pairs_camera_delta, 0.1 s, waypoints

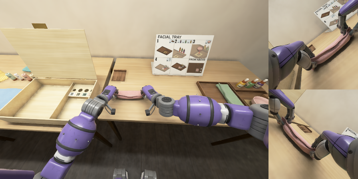R 62 38 599, -15 28 95, -35 -91 21, 5, tips 15 38 123, 21 57 125, 4 58 125, -13 53 122. L -123 38 599, 10 27 96, -21 95 -25, 6, tips 16 -37 123, 21 -57 125, 4 -58 124, -13 -54 121. Base. Head 3 51. Camera 519, 0 -64 -77

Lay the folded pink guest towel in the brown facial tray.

R: position x=-1 y=-50 z=-42 rotation rx=-14.7 ry=+4.9 rz=-3.4 grip=-5 thumb thumb_x=+1 thumb_y=+8 thumb_z=-2 index index_x=+0 index_y=-5 index_z=-2 middle middle_x=+0 middle_y=-2 middle_z=-1 ring ring_x=+0 ring_y=+0 ring_z=+0 | L: position x=+2 y=-52 z=-41 rotation rx=-14.9 ry=-2.6 rz=+2.7 grip=-6 thumb thumb_x=+0 thumb_y=-8 thumb_z=-3 index index_x=-1 index_y=+6 index_z=-2 middle middle_x=+0 middle_y=+2 middle_z=-1 ring ring_x=+0 ring_y=-1 ring_z=+1 | base forward=+0 left=+0 turn_left=+0.0 | head pan=-0.3 tilt=+0.0
